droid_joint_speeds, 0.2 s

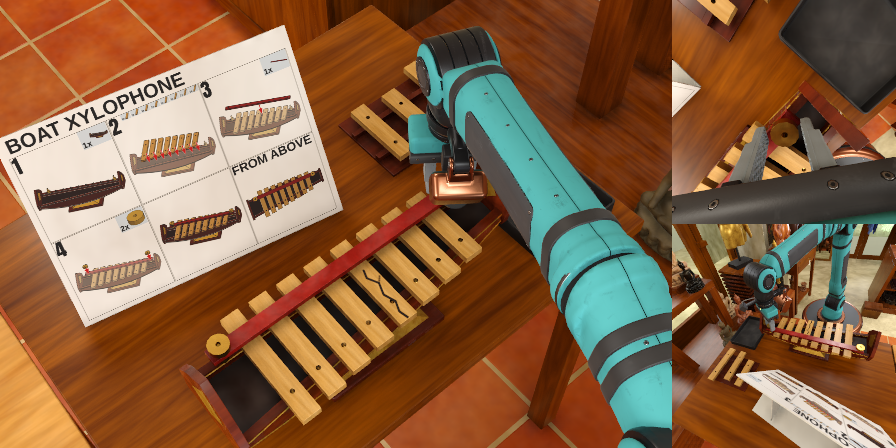R joints 13 13 89 0 78 -165, 767 -161 139, 0 1 -100, -47 -88 -1, 38. Camera 160 292 1140, 52 -24 -82, -49 -87 -5

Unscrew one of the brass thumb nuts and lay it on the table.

[0.00, 0.00, 0.01, 0.00, -0.01, 1.75, 0.66]
